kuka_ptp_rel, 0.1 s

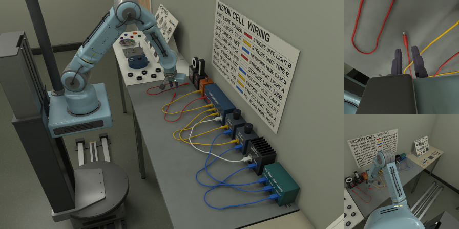R joints 19 37 20 119 11 20 -81, 530 21 75, 17 27 -95, 84 -54 0, 20. Torso joints 512. Base. Camera 165 -1224 863, 22 76 -61, 96 -29 -1

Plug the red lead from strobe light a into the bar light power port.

PTP_REL {A1 -0.01, A2 0.66, A3 0.06, A4 0.06, A5 0.15, A6 -0.81, A7 0.11}
